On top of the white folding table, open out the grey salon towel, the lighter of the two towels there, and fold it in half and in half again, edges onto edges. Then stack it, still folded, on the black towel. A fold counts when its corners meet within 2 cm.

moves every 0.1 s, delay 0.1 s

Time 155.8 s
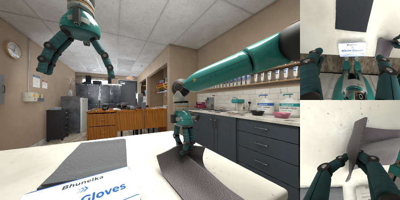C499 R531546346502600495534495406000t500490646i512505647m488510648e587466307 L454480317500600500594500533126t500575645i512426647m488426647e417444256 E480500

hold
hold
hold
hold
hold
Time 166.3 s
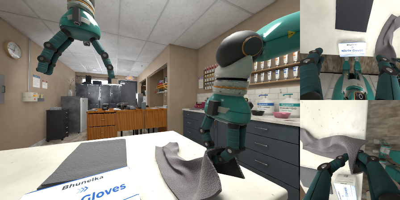C499 R541533312493598519534520408000t500490646i512505647m488509648e615455288 L454480317500600500594500533126t500575645i512426647m488426647e417444256 E480500

hold
hold
R501488499
R501475499499500499500e502490494
R501464498498500499500e501486492
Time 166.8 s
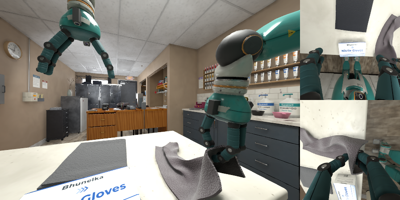C499 R541531312493598518534520408000t500490646i512505647m488509648e615454287 L454480317500600500594500533126t500575645i512426647m488426647e417444256 E480500

R501458498497500499500e502484491
R502454498497500499500
R502454498496500499500
R501453498496500499500
R501454497497500499500
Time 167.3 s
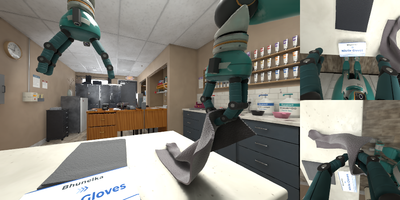C499 R542508311495599514534515407000t500490646i512505647m488509648e616447283 L454480317500600500594500533126t500575645i512426647m488426647e417444256 E480500

R502455496498500499500
R503455495
R504455492501500500500
R505455490503500501500
R505455488503500501500e500488491
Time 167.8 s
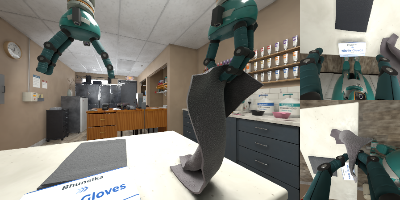C499 R543483308496599512534513407000t500490646i512505647m488509648e615441280 L454480317500600500594500533126t500575645i512426647m488426647e417444256 E480500

R505456488503500501500e498487492
R505458488504500501500e500489492
R506461486504500501500
R509471481
R511485476501501500500
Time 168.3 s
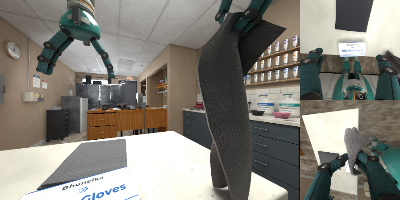C500 R545460300493598519534520408000t500490646i512505647m488509648e614435274 L454480315500600501594500533126t500575645i512426647m488426647e416444255 E480500

R511502474500501500500
R511517475498500499500
R508530482494500498500
R504538491492500497500
R501543498491500497500
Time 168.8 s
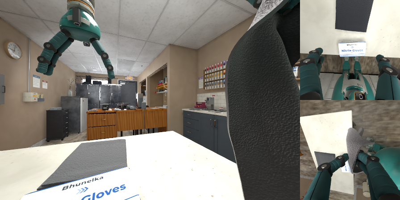C500 R551463288495598516533517407000t500490646i512505647m488509648e620439269 L454480315500600500594500533126t500575645i512426647m488426647e416444255 E480500

R500545500491500497500
R500546500491500497500
R500546500492500497500
R500546501492500497500e499506505
R500546501492500498500
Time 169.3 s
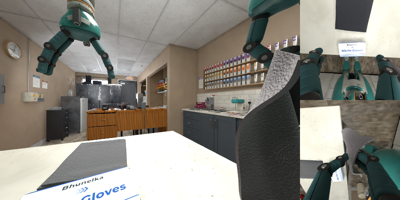C500 R551488286501600500534500406000t500490646i512505647m488510648e622444271 L454480315499600501594500533126t500575645i512426647m488426647e416444255 E480500

R500545501493500498500
R500546502494500498500
R499546502495500498500
R499546502495500498500
R500546502495500498500
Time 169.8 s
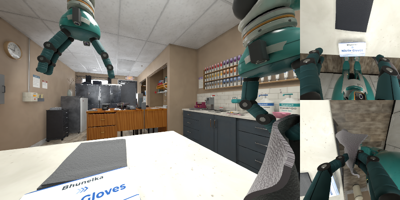C500 R551513287505599487533486407000t500490646i512505647m488510648e620449276 L454480315499600501594500533126t500575645i512426647m488426647e416444255 E480500

R500546502495500498500e491509516
R499546501495500499500e488510517
R499545501495500499500
R500539501496500498500
R500530501497500499500
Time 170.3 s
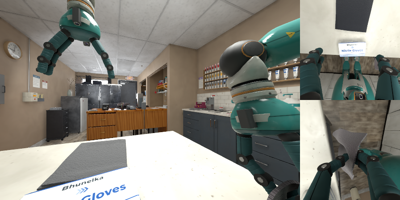C500 R551538287509597476533475409000t500490646i512505647m488510648e614455286 L454480315499600501594500533126t500575645i512426647m488426647e416444255 E480500

R500522501
R500515500499500500500
R500508500
hold
hold
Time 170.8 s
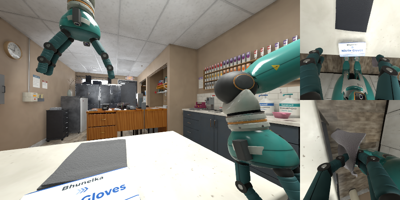C500 R551549287510596472532471410000t500490646i512505647m488510648e611461291 L454480315499600500594500533126t500575645i512426647m488426647e416444255 E480500

hold
hold
hold
hold
hold
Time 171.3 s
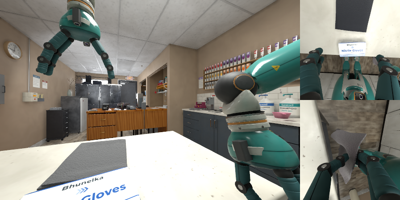C500 R551549287510596473532471410000t500490646i512505647m488510648e611461291 L454480315500600500594500533126t500575645i512426647m488426647e416445255 E480500

hold
hold
hold
hold
hold
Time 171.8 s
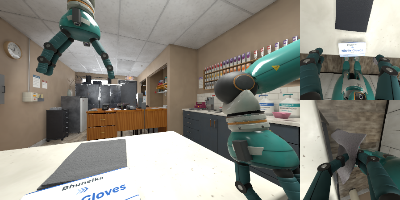C500 R551549287510596473532471410000t500490646i512505647m488510648e611461291 L454480315500600500594500533126t500575645i512426647m488426647e416445255 E480500

hold
hold
hold
hold
hold
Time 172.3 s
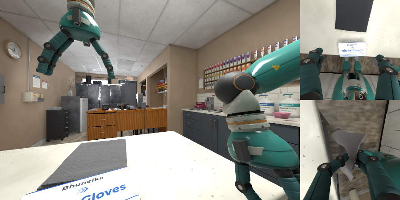C500 R551549287510596473532471410000t500490646i512505647m488510648e611461291 L454480315500600500594500533126t500575645i512426647m488426647e416445255 E480500

hold
hold
hold
hold
hold
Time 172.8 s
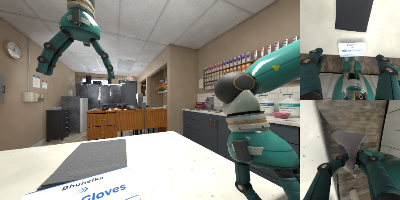C500 R551549287510596473532471410000t500490646i512505647m488510648e611461291 L454480315500600500594500533126t500575645i512426647m488426647e416445255 E480500

hold
hold
hold
hold
hold
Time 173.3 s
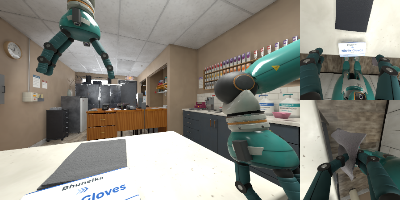C500 R551549287510596473532471410000t500490646i512505647m488510648e611461291 L454480315500600500594500533126t500575645i512426647m488426647e416445255 E480500

hold
hold
hold
hold
hold
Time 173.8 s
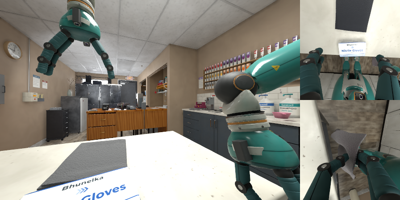C500 R551549287510596473532471410000t500490646i512505647m488510648e611461291 L454480315500600500594500533126t500575645i512426647m488426647e416445255 E480500

hold
R498505504
R497511508
R495514513501500500500
R494514518503500501500
